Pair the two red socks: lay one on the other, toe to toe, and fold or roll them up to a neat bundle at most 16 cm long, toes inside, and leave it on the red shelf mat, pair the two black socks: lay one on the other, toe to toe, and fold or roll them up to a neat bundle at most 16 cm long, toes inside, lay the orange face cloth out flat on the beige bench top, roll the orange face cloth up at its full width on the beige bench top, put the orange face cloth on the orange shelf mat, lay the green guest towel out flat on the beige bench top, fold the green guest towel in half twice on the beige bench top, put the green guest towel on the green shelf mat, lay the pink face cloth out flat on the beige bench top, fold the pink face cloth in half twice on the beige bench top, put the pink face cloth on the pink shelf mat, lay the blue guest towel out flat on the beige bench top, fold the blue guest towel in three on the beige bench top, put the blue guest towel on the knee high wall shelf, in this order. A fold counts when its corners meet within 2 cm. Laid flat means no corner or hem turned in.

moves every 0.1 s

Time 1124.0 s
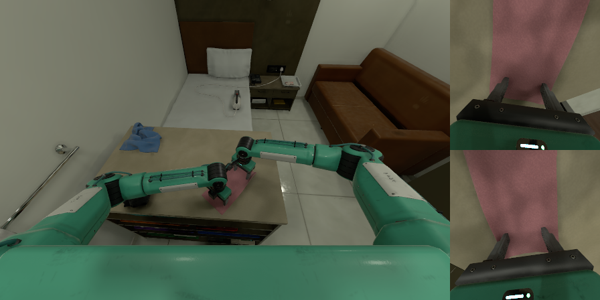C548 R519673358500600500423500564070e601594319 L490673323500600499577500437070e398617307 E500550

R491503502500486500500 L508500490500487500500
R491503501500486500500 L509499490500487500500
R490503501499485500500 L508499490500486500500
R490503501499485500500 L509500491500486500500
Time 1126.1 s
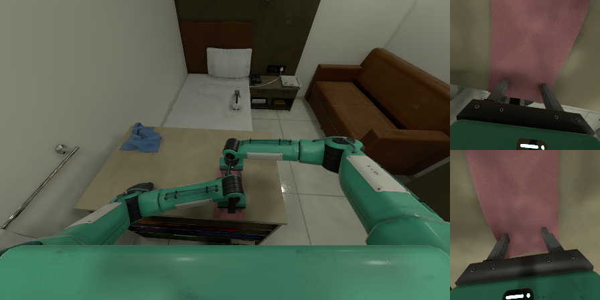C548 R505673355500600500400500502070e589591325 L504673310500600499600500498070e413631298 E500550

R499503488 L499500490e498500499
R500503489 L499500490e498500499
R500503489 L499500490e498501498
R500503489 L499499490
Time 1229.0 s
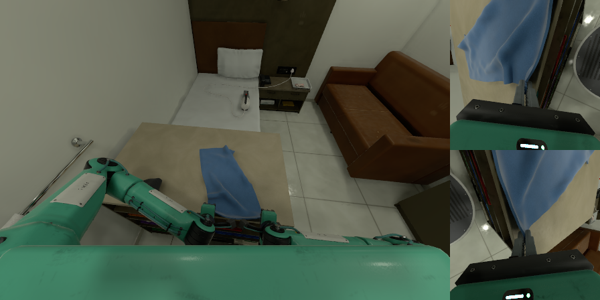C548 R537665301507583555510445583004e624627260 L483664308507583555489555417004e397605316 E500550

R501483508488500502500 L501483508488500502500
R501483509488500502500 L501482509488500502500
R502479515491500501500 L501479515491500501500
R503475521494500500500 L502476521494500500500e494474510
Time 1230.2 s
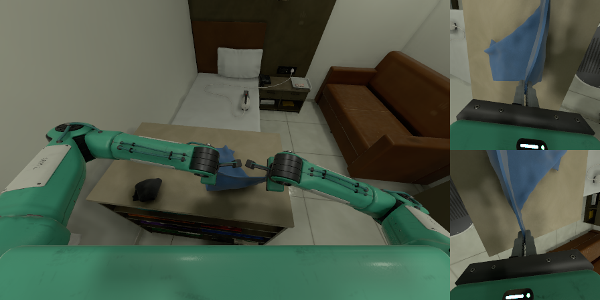C548 R541631330505591540512460591004e623612288 L486630336505591540488540409004e391577325 E500550

R504463529506500499500e509457531 L503463529506500499500
R504463529506500499500e507462525 L503463529506500499500
R503463528506500500500e502472519 L503463529506500499500
R503463528506500500500e502472517 L503463528506500499500
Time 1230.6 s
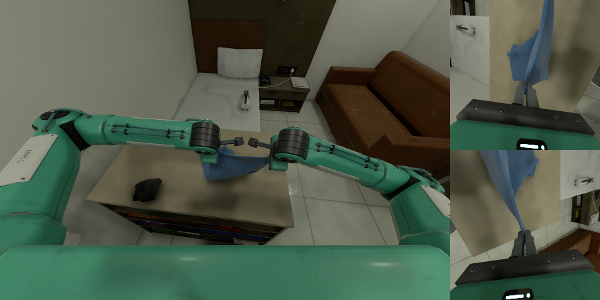C548 R542615343506588548511452587004e626596299 L488614349506588548489548413004e391567327 E500550

R503465526506500499500e503470515 L503466526507500499500
R503466525507500499500e501474512 L503468525507500499500
R502468524508500499500 L503469524507499499500
R502469523508500499500 L502469523507500499500
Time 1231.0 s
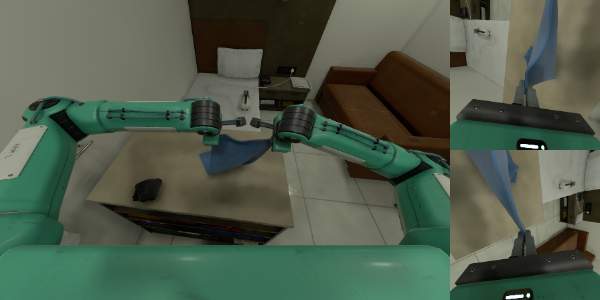C548 R544601354507582556510443582004e626585305 L489601361507583556490556418004e392559328 E500550

R502468523507500499500 L503468524508500499500
R502467524507500499500 L503468525508500499500
R503468524507500499500 L503468524507500499500
R503469524508500499500 L502468523507500499500e504483501
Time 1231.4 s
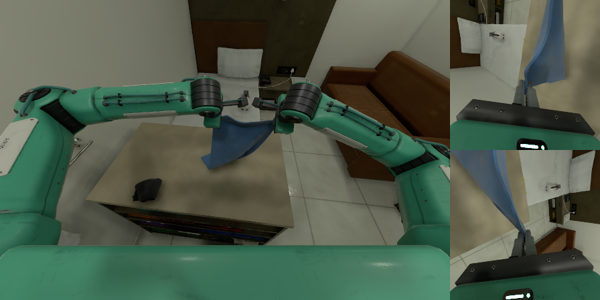C548 R545588365509576564510435576004e625579308 L491588371509576564491565424004e394553329 E500550

R503469524508500499500 L503468523508500499500
R503468524507500499500 L503468523508500499500
R503468523507500499500 L502468523507500499500
R503468522507500499500 L502469522506500499500
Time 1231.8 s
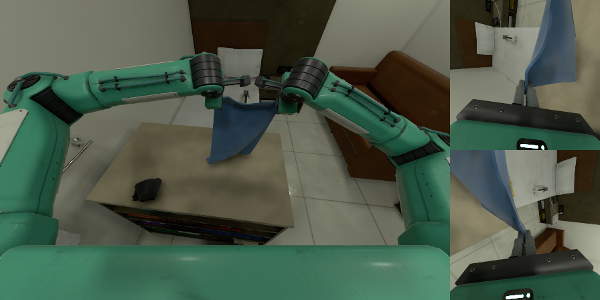C548 R547574376510569572509428569004e623573312 L492574382509569572491572431004e395546329 E500550

R502468521506500500500 L502469521506500499500
R502469521506500500500 L502468521506500499500
R502469521506500499500 L502469521506500500500
R502468522507500499500 L502469522507500500500
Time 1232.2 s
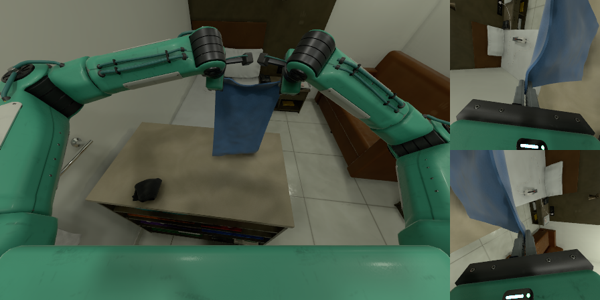C548 R548561386510563577508422562004e621568314 L493561392510563577492578438004e398541330 E500550

R503469521507500499500 L502469522507500499500e507488501
R503471519506500499500 L502471520506500499500
R501481511 L501480511
hold
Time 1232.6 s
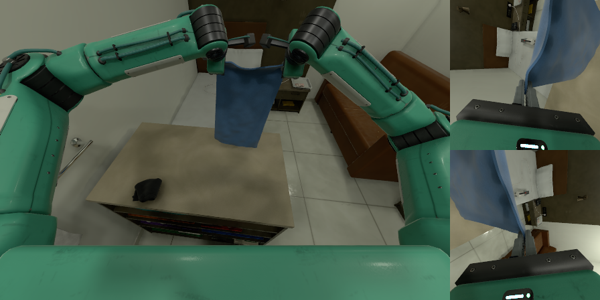C548 R549552393511558581507418557004e619563317 L494552399510558581492581443004e400537330 E500550

hold
R499499499501500500500
hold
L499499499
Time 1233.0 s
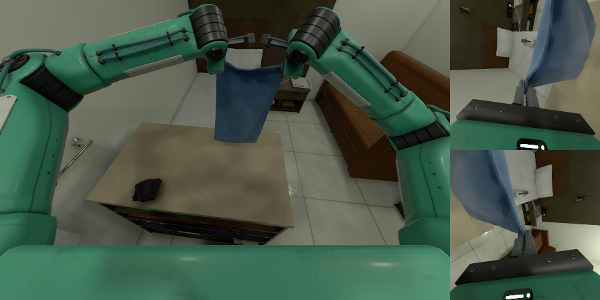C548 R549552393511557581507418557004e619563317 L494552399510558581492582443004e400537330 E500550

hold
hold
hold
hold
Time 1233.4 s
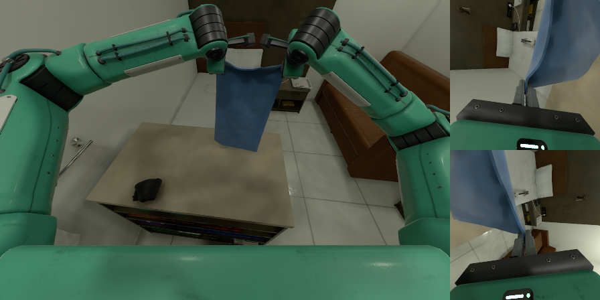C548 R549552393511557581507418557004e619563317 L494552399510558581492582443004e400537330 E500550

hold
hold
hold
hold
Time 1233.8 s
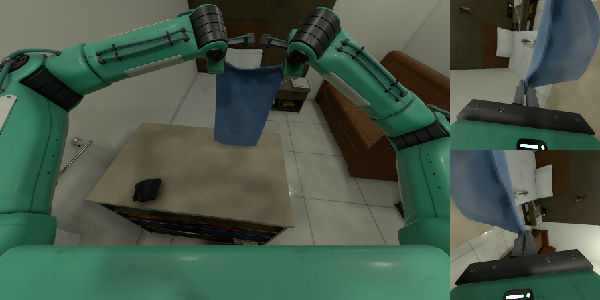C548 R549552393511557581507418557004e619563317 L494552399510558581492582443004e400537330 E500550

hold
hold
hold
hold
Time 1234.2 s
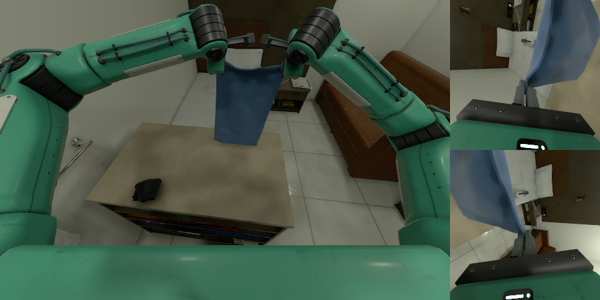C548 R549552393511557581507418557004e619563317 L494552399510558581492582443004e400537330 E500550

hold
hold
hold
hold
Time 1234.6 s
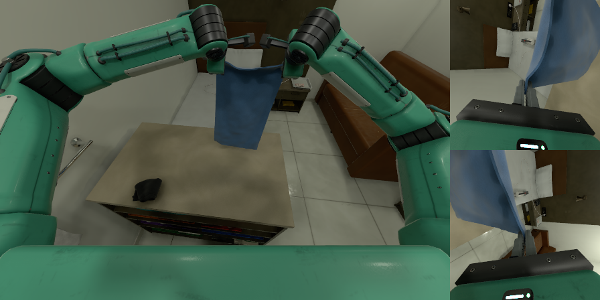C548 R549552393511557581507418557004e619563317 L494552399510558581492582443004e400537330 E500550

hold
hold
hold
hold
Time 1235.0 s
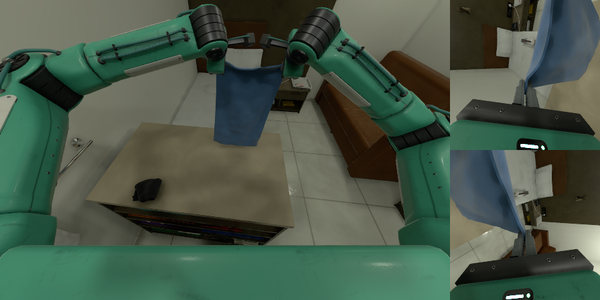C548 R549552393511557581507418557004e619563317 L494552399510558581492582443004e400537330 E500550

hold
hold
hold
hold
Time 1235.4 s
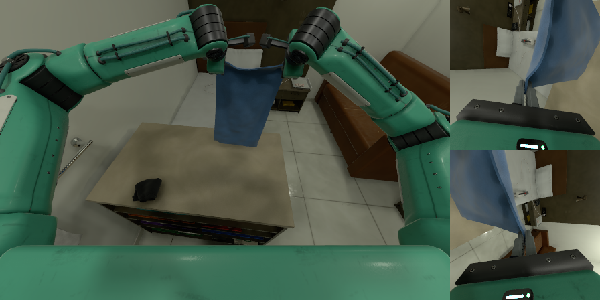C548 R549552393511557581507418557004e619563317 L494552399510558581492582443004e400537330 E500550

hold
hold
hold
hold
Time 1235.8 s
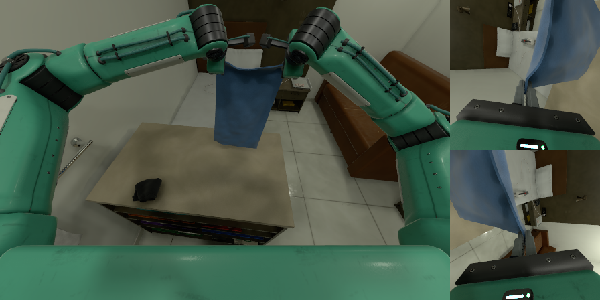C548 R549552393511557581507418557004e619563317 L494552399510558581492582443004e400537330 E500550

hold
hold
hold
hold
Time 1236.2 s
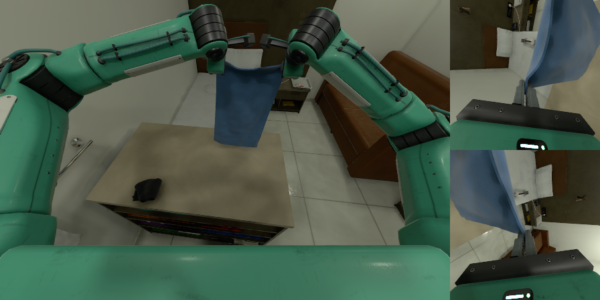C548 R549552393511557581507418557004e619563317 L494552399510558581492582443004e400537330 E500550

hold
hold
hold
hold
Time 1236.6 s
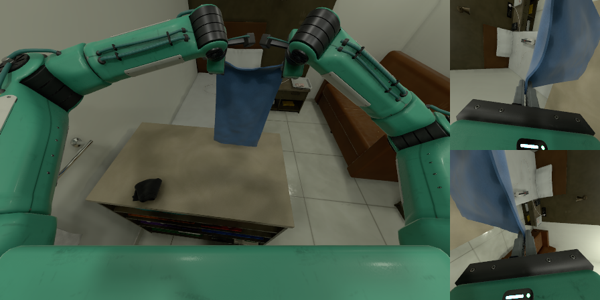C548 R549552393511557581507418557004e619563317 L494552399510558581492582443004e400537330 E500550

R501498508 L500499508501500500500
R502498518501500500500 L501499518
R503499522 L501500522501500499500
R503500522502500500500 L502500522502500499500
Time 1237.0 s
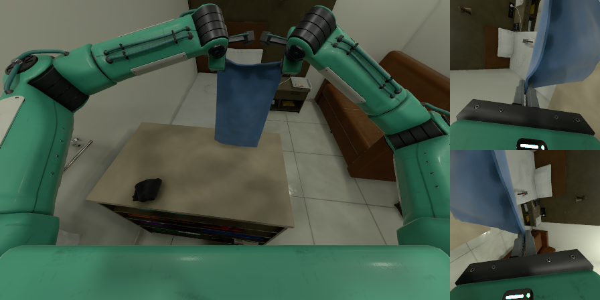C548 R550552401511557582507418556004e617563317 L495552407511557582493582444004e402538331 E500550

R502499520 L502500521
R501499518 L502500519
R502500518e495497504 L502500519501500500500
R502500519501500499500 L502500519e511501503
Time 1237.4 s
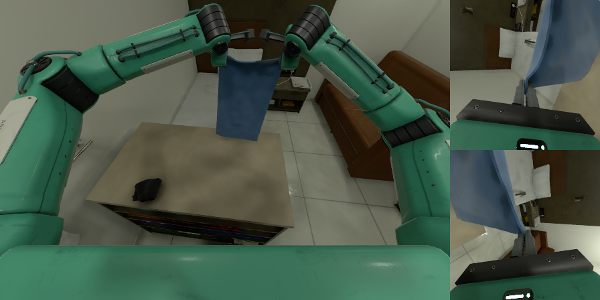C548 R551552410511556582507417555004e616563319 L496552416511556582493583445004e407539332 E500550

R502500520 L502500519502500500500
R501501519502500500500 L502500518
R501504515 L501505515
R501506511502500500500 L500506512501500500500
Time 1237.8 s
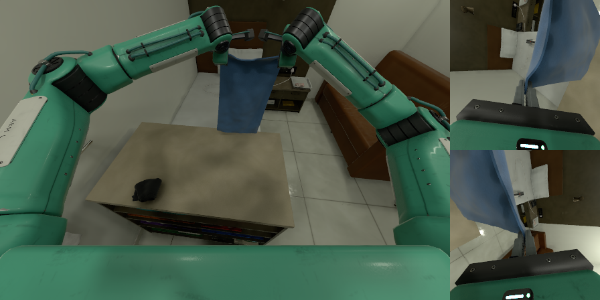C548 R552553417511555583507416554004e613563320 L497553423511555583493584446004e411540333 E500550

R501507509 L501507509502500500500
R501508507 L501509507
R499515500501500500500 L499516500501500499500
R498523491 L498522491
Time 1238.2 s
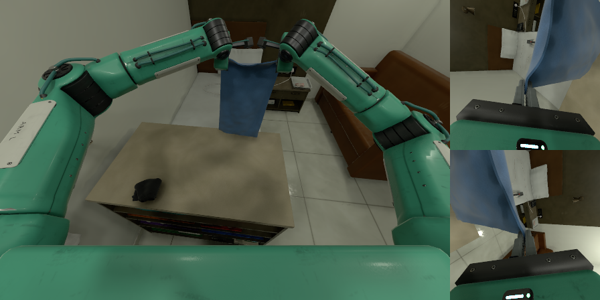C548 R552560420511553584507416553004e613566320 L498560426511553584493585447004e412543334 E500550

R497524484500500500500 L496523484500500500500
R496521479499500500500 L497521479499500500500
R496520478498500500500 L497520478498500500500e491507498
R497520478497500500500 L497521478497500501500
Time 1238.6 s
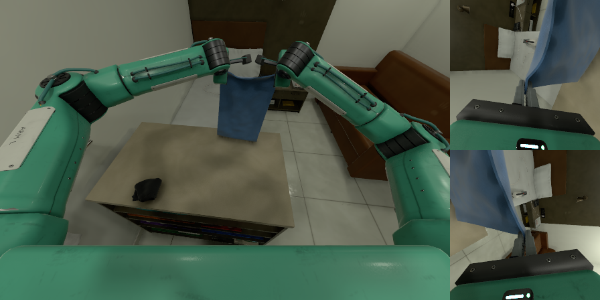C548 R551569412511555583507416555004e617571317 L497569418511555583493584445004e407547333 E500550

R497521477497500500500 L496521477497500501500
R496523475497500500500 L496523474497500500500
R496524473497500500500 L496523473497500500500
R497523472497500500500 L496523472497500500500
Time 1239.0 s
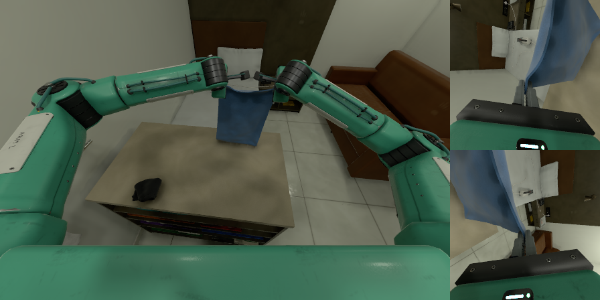C548 R550580401511559580507419558004e620576313 L495579407511559580493581442004e402551332 E500550

R497522472497500501500 L496523472497500501500
R496522472497500501500e507508491 L495523472496500501500
R495522473496500500500 L495523473496500500500
R496521474496500500500 L496521474496500500500
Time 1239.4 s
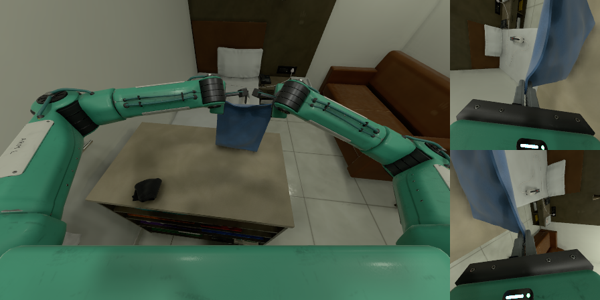C548 R549590390510563577508422562004e623580309 L494590396510563577492578438004e398556331 E500550

R496522474496500500500 L496522474496500501500
R497519476496500500500 L497520476497500501500
R498512485 L498512485e498504499
R499503494 L499503494499500500500
